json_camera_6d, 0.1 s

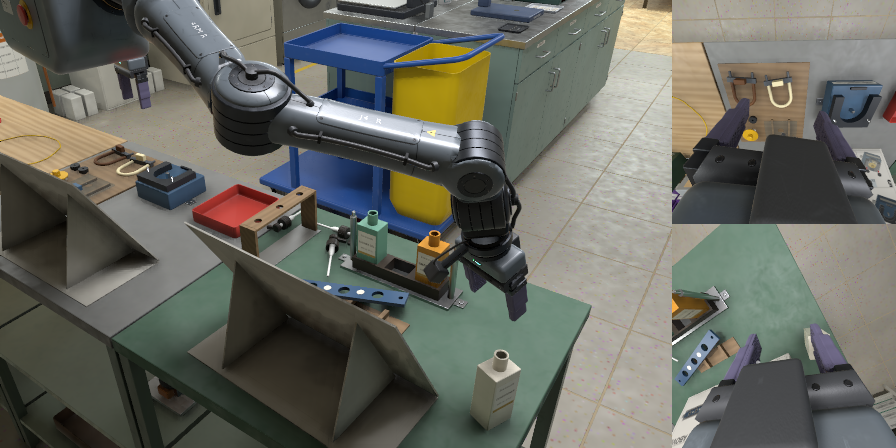R 252 112 931, 29 67 68, 57 46 -69, 72. L -555 -348 1655, 1 85 53, 69 38 -62, 94. Base. Camera 782, -1 -85 -53
{"right": {"position": [0.252, 0.112, 0.931], "rotation": [0.773, -0.583, 0.249, 0.566, 0.458, -0.686], "gripper": 0.072}, "left": {"position": [-0.555, -0.348, 1.655], "rotation": [0.728, -0.369, 0.578, 0.685, 0.378, -0.622], "gripper": 0.094}, "base": [0.000, 0.000, 0.000]}

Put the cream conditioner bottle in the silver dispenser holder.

{"right": {"position": [0.256, 0.149, 0.905], "rotation": [0.787, -0.578, 0.218, 0.530, 0.450, -0.719], "gripper": 0.072}, "left": {"position": [-0.555, -0.348, 1.656], "rotation": [0.728, -0.368, 0.578, 0.685, 0.379, -0.622], "gripper": 0.094}, "base": [0.000, 0.000, 0.000]}
